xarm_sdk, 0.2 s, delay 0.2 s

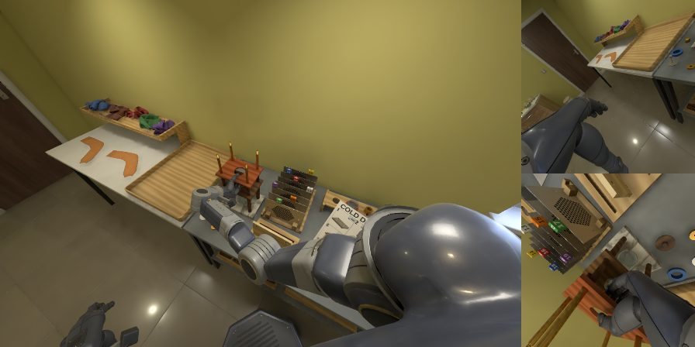R 648 -180 258, 66 -74 8, -3 -13 -99, 26, tips 15 26 124, 22 67 126, 4 67 125, -12 67 121, -27 70 109. L 298 297 254, 12 3 -99, -95 -28 -13, 96, tips 15 12 123, 21 -106 124, 4 -106 125, -13 -107 122, -28 -104 102. Base. Head -26 46. Camera 106 -35 863, 63 -30 -72, -44 -90 0
right.set_servo_cartesian([648.0, -180.3, 257.6, -85.4, -6.2, -138.8])
right.set_gripper_position(232)
right.move_thumb(15.4, 25.9, 124.2)
right.move_index(21.6, 67.0, 125.5)
right.move_middle(3.9, 67.2, 125.5)
right.move_ring(-12.4, 67.5, 121.3)
right.move_little(-27.2, 69.7, 109.5)
left.set_servo_cartesian([297.8, 297.1, 253.7, -172.6, -0.1, -73.5])
left.set_gripper_position(850)
left.move_thumb(15.0, 12.0, 123.1)
left.move_index(21.1, -105.7, 124.2)
left.move_middle(4.0, -106.2, 125.3)
left.move_ring(-12.5, -106.9, 121.6)
left.move_little(-28.2, -104.4, 102.2)
base.move(0.0, 0.0, 0.0)
head.move(-25.8, 45.7)

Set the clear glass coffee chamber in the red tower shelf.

right.set_servo_cartesian([641.0, -171.2, 256.9, -89.3, -5.8, -138.5])
right.set_gripper_position(237)
right.move_thumb(15.4, 26.1, 123.9)
right.move_index(21.5, 67.2, 125.6)
right.move_middle(3.9, 67.4, 125.5)
right.move_ring(-12.4, 67.6, 121.3)
right.move_little(-28.0, 69.5, 109.6)
base.move(0.0, -0.1, 0.0)
